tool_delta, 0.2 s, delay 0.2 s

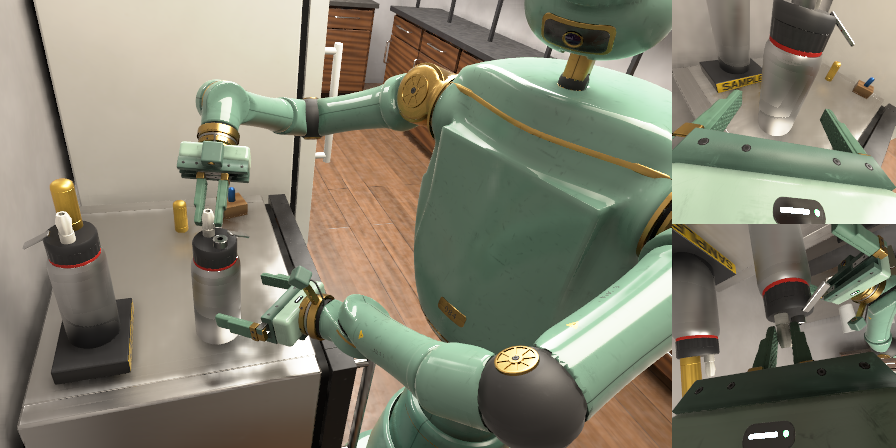R -158 427 627, 3 62 -78, 100 1 5, 19. L -89 550 579, -85 26 45, 47 0 88, 110. Base. Camera 657, 6 55 83, 99 -11 0

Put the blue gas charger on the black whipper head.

R499499501500501500513 L499499559 B500500500
